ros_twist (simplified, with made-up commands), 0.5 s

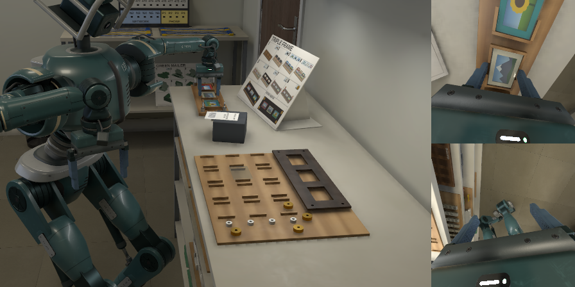R 320 -273 939, 0 0 -100, -44 -90 0, 110. L 14 721 837, 0 0 -100, -78 -62 0, 64. Base. Camera 1120 -1107 1513, -46 80 -39, 86 51 3

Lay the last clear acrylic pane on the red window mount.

right_twist: {linear: {x: 0.000, y: 0.000, z: 0.000}, angular: {x: 0.00, y: 0.00, z: 0.00}}
right_gripper: {position: 0.110}
left_twist: {linear: {x: 0.029, y: -0.026, z: 0.141}, angular: {x: 0.00, y: 0.01, z: 0.00}}
left_gripper: {position: 0.072}
cmd_vel: {linear: {x: 0.000, y: 0.000}, angular: {z: 0.000}}
